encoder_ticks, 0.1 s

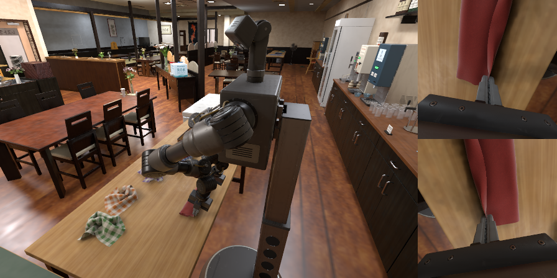R joints 58 0 -134 112 -74 -61 126, 263 -115 22, 29 -1 -96, 96 -3 29, 2. L joints 58 -2 -133 110 -73 -59 120, 269 91 24, 29 -1 -96, -96 3 -29, 2. Torso joints 912. Base. Camera -57 804 841, 30 -84 -45, -94 -34 0
2703,2049,522,3322,1203,1358,3476,2,2709,2025,539,3298,1217,1379,3418,2,912,0,0,2048

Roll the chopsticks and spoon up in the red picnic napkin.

2703,2049,521,3322,1202,1357,3478,16,2709,2026,539,3298,1217,1378,3418,16,912,0,0,2048
